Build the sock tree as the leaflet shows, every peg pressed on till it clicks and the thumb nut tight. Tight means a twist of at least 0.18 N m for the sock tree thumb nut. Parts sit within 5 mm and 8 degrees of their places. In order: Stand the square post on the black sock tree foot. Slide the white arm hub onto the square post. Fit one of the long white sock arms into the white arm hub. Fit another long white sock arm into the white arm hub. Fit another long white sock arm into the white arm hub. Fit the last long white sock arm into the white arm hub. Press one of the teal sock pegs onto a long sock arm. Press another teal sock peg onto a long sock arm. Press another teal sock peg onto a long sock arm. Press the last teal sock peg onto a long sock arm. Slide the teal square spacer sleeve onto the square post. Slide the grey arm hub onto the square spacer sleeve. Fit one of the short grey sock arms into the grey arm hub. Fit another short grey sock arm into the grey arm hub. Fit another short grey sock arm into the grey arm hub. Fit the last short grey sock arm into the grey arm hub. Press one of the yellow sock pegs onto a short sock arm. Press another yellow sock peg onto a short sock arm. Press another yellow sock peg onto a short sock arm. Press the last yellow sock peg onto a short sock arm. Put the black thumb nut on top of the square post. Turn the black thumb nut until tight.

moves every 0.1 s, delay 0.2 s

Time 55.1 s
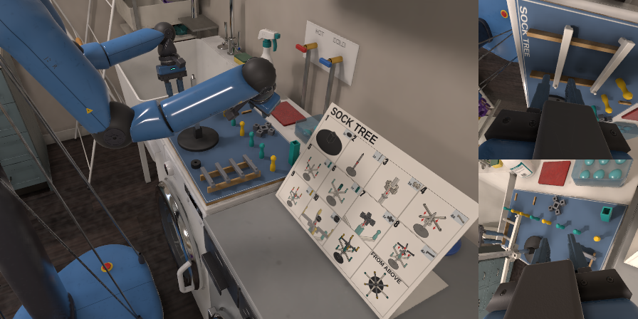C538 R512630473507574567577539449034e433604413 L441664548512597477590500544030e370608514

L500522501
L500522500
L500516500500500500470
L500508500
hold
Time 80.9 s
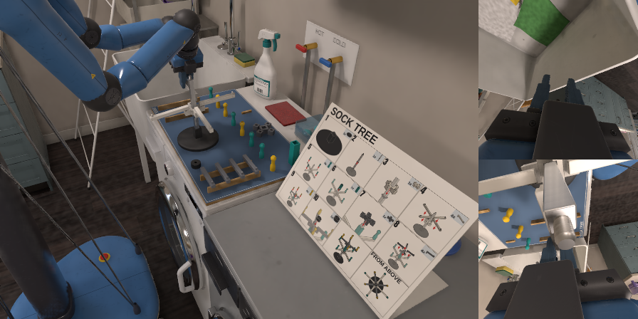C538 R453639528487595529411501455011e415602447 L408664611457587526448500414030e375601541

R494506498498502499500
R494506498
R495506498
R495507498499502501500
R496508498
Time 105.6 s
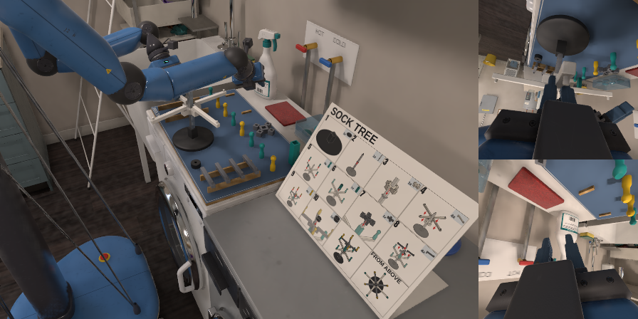C538 R513641536532564570405527518026e432597446 L450645517546571447576500565011e351611515

L500500500
hold
hold
hold
L500500500500500500515
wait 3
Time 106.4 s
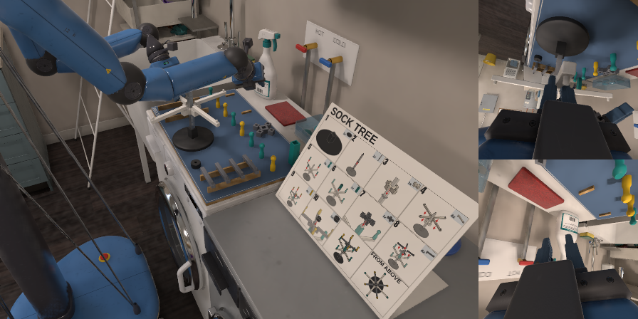C538 R513641536532564570405527518026e432597446 L450646517546571446576500565011e351611515

hold
hold
hold
hold
L500483502500499500500
L500467507500497499500
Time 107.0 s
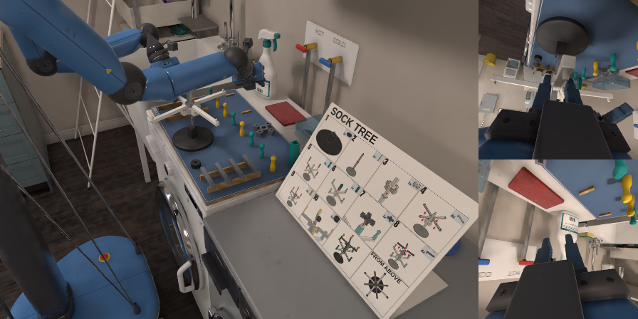C538 R513641536532564570405527518026e432597446 L450646517546571446576500565026e351611515

L501466524502491497500
L501471542503485495500
L501476552504483495500
L502480555504484495500
L502482557504485494500
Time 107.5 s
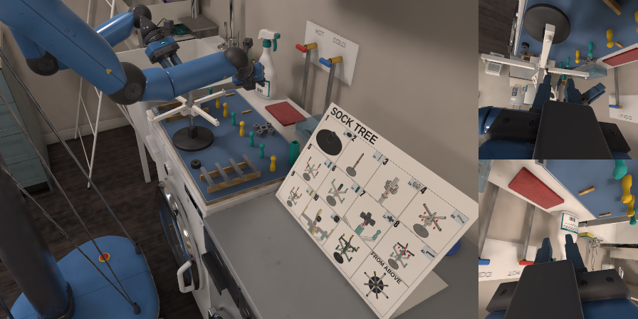C538 R513641535532564570405527518026e432597446 L450631530558569457564494577026e350611515

L502484559504485493500
L503485558505485492500
L504486556505485491500
L503488552505486491500
L502490546504488491500
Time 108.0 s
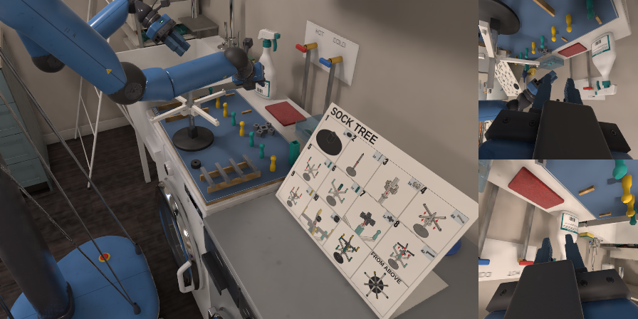C538 R513641536532564570405527518026e432597446 L451621562576563482538481591026e352611520

L501492536503491493500
L500495526502493495500
L500498513
L500499503501499499500
hold
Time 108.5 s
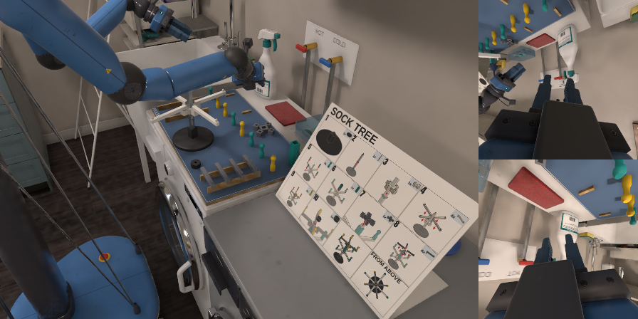C538 R513641536532564570405527518026e432597446 L452617582585553499518473594026e354610524

hold
L500500500
R500499500 L500501500
L500503500
R500499500e499507499 L500506500e500506500
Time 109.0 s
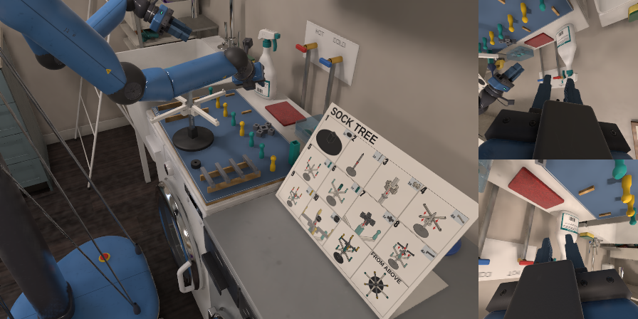C538 R513641536532564570405527518026e432597446 L452617582585553500518472594026e354610524

Re498511499 L500508500e500510500
Re498513499 L500509500e500512500
Re499513500 L500511500e500512500
Re499515500 L500513500e500514500
Re499516500 L500515500e500516500
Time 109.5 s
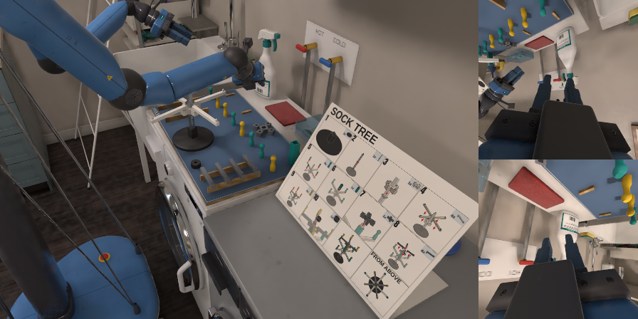C538 R513641536532564570406527518026e431600445 L452621582585553500518472594026e354614524

Re500517500 L500517500e500517500
Re500518500 L499518500e500519500
R500499500e501519501 L499519499e500520500
Re501519501 L500520499e500521500
Re502519501 L500521500e500521500
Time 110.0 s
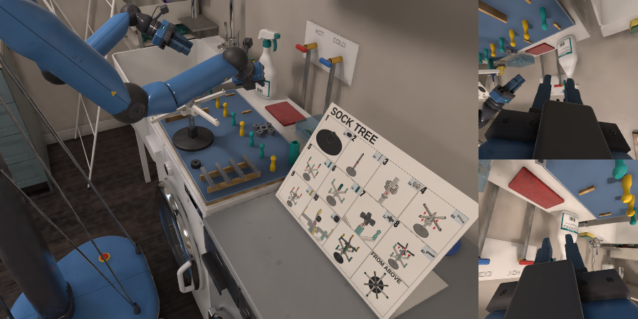C538 R513641536532564570405527518026e431609446 L452631582585553500518472594026e354623524

Re502519502 L500521500e500521500
Re502519502 L500521500e500521500
Re503518502 L500521500e500521500
Re503518502 L500521500e500521500
Re503518503 L500520500e500521500
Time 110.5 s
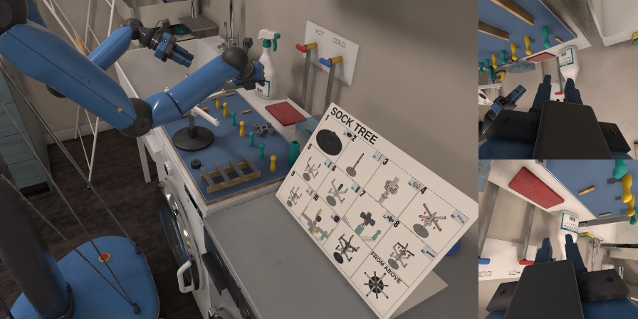C538 R513641536532564570406528518026e433620446 L452643582585553500518472594026e354635523

Re504517503 L500519500e500521500
Re504516503 L500517500e500519500
Re503514503 L499516500e500517500
R500500500e503512502 L499515500e500515500
Re503510502 L500513500e500513500
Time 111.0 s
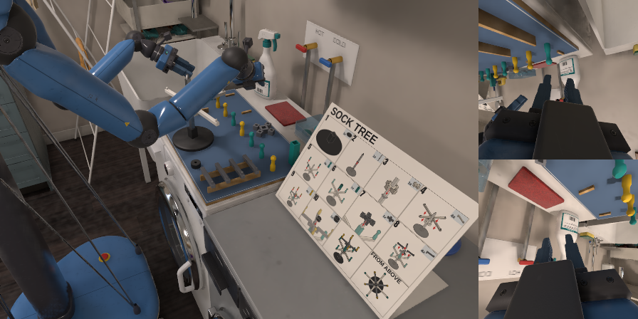C538 R513641536532564570405527518026e435630448 L452654582585553500518472594026e354646524

Re502509502 L500511499e500511500
Re502507502 L500509499e500509500
L500507500e500507500
R500501500 L500504500e500504500
L500502500e500502500
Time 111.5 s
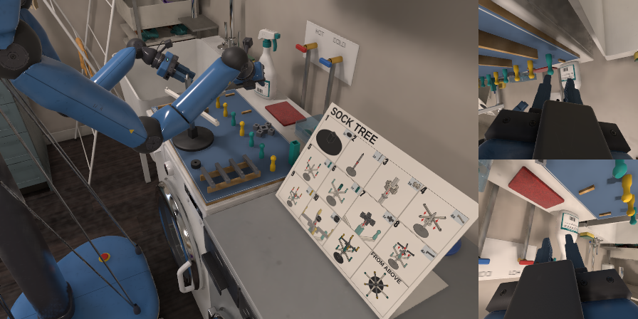C538 R513641536532564570405527518026e436635449 L452660582585553500518472594026e354653524

hold
hold
R493506499493494499500
R486513498485486498510
R482517498481480498500
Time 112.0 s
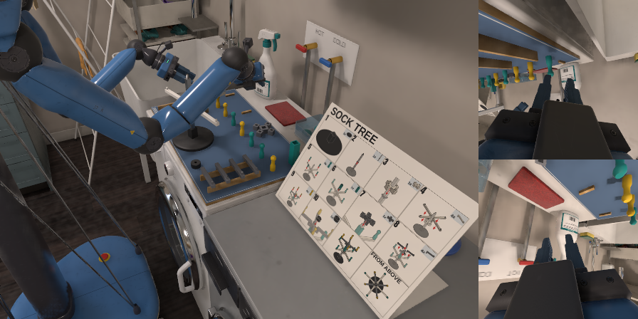C538 R513641536531565569405528516026e437636450 L452661582585553500518472594026e354654524

R480519497479476499500
R479519495479474500500
R479518494480473501500
R479517494482473503500
R480516494483473504500
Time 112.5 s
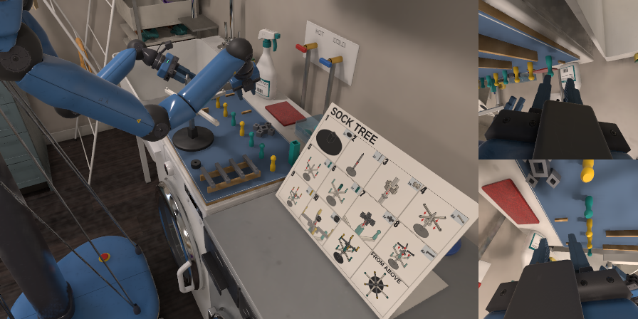C538 R502651534507587549410527465036e441630456 L452661582585553500518472594026e354654524

R481515495485474505500
R483513496488476505500
R487510496491482505500
R492506497494488504500
R496502498497494502500
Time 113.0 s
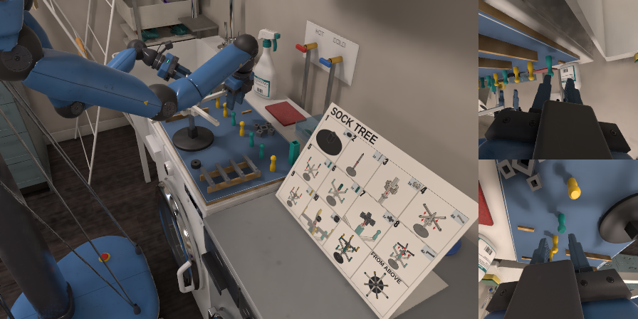C538 R492660531482596520438505422036e445620464 L452661582585553500518472594026e354654524

hold
hold
hold
R500512500
R500524500
R501527500
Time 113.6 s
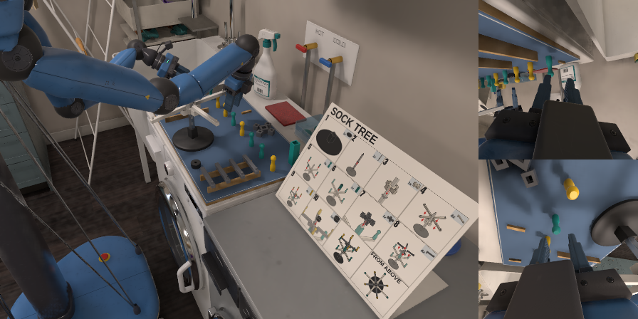C538 R491661530478596515444500417036e446616467 L452661582585553500518472594026e354654524

R501525500
R501521500
R500515500500500499464
R500507500
hold
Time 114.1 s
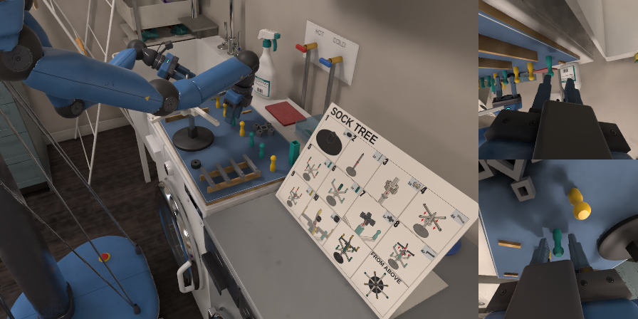C538 R491674530478596515444500417036e446617466 L452661582585553500518472594026e354654524

R500500499
hold
hold
hold
hold
